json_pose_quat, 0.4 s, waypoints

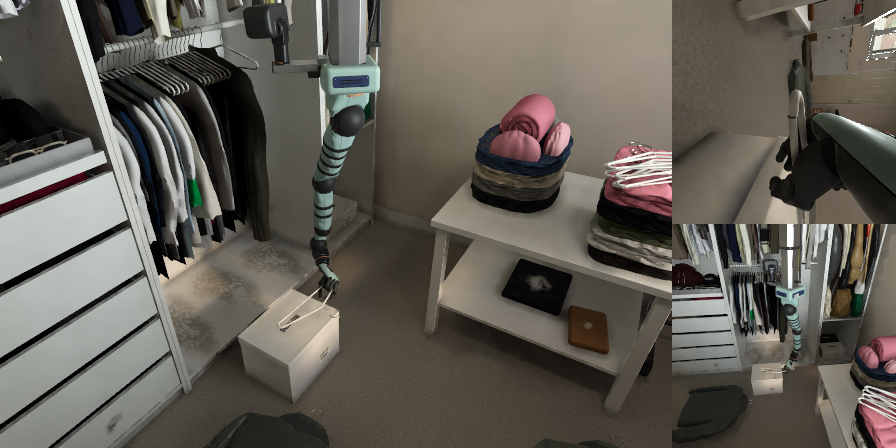R 103 -26 249, 43 59 -68, -80 60 1, 17, tips 16 28 123, 22 63 124, 5 59 123, -11 40 63, -27 38 57. Base. Camera 175 1426 1549, -8 -84 -54, -99 10 -2
{"arm": {"position": [0.103, -0.026, 0.249], "rotation": [0.354, -0.406, 0.822, 0.183], "gripper": 0.017, "thumb": [0.016, 0.028, 0.123], "index": [0.022, 0.063, 0.124], "middle": [0.005, 0.059, 0.123], "ring": [-0.011, 0.040, 0.063], "little": [-0.027, 0.038, 0.057]}, "base": [0.000, 0.000, 0.000]}

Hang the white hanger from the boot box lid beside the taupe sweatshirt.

{"arm": {"position": [0.102, -0.027, 0.291], "gripper": 0.000, "thumb": [0.016, 0.037, 0.122], "index": [0.022, 0.059, 0.124], "middle": [0.005, 0.054, 0.122], "ring": [-0.011, 0.041, 0.058], "little": [-0.027, 0.038, 0.054]}}
